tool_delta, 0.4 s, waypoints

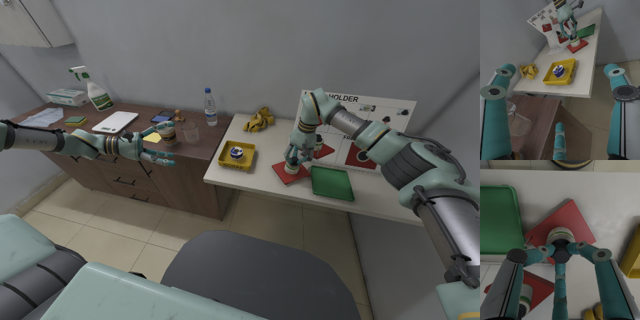R 226 468 457, 0 100 0, -74 0 68, 22, tips 0 -17 146, 18 10 146, -16 10 146. L -250 385 435, 91 30 29, 31 -1 -95, 142, tips 0 82 147, 71 -41 147, -71 -41 147. Base. Camera 546, 0 72 70, 100 0 0

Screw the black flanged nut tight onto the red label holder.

R501500497500500529503t500498500i502501500m497501500 L500500500500500500500 B500500500
